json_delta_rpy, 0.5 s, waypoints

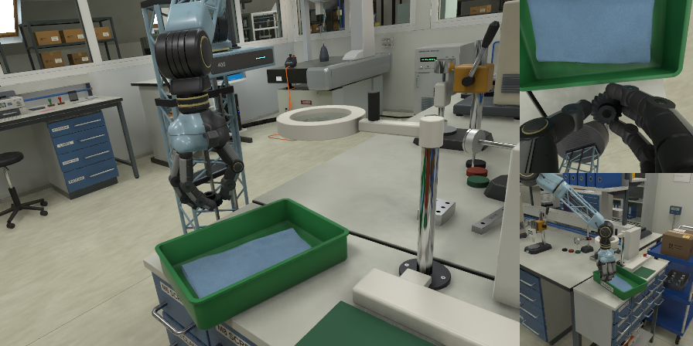R 673 -545 113, 0 0 -100, -39 -92 0, 43, tips 0 -33 175, 30 7 177, 0 33 178, -30 16 177. Camera 1261 -944 407, -69 64 -35, 71 70 -11

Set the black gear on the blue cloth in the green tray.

{"arm": {"position": {"x": 120.4, "y": -21.2, "z": -16.0}, "rotation": {"roll": -0.3, "pitch": -0.4, "yaw": -3.0}, "grip": 0.19, "thumb": {"thumb_x": 0.0, "thumb_y": 21.7, "thumb_z": -7.1}, "index": {"index_x": 0.0, "index_y": -6.9, "index_z": -2.7}, "middle": {"middle_x": 0.0, "middle_y": -16.9, "middle_z": -4.2}, "ring": {"ring_x": 0.0, "ring_y": -12.4, "ring_z": -4.7}}}
